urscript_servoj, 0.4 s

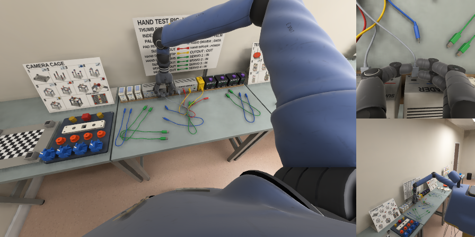R joints 106 23 -117 94 -66 21 69, 786 -57 41, -12 9 -99, -3 99 10, 8, tips 0 -18 158, 15 9 160, -15 15 160. Torso joints 606. Base. Head -12 52. Camera 131 -20 614, 60 -13 -79, -21 -98 0
servoj([1.8505, 0.3978, -2.0439, 1.6331, -1.1451, 0.3741, 1.2016])
rq_move(242)
set_thumb([0.000, -0.018, 0.158])
set_index([0.015, 0.009, 0.160])
set_middle([-0.015, 0.015, 0.160])
set_torso([0.606])
set_base([0.000, 0.000, 0.0000])
set_head([-0.2085, 0.9072])

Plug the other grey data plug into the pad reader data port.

servoj([1.8496, 0.3942, -2.0451, 1.6211, -1.1467, 0.3783, 1.1940])
rq_move(255)
set_thumb([0.000, -0.014, 0.156])
set_index([0.015, 0.006, 0.158])
set_middle([-0.015, 0.012, 0.158])
set_base([0.000, 0.000, 0.0002])
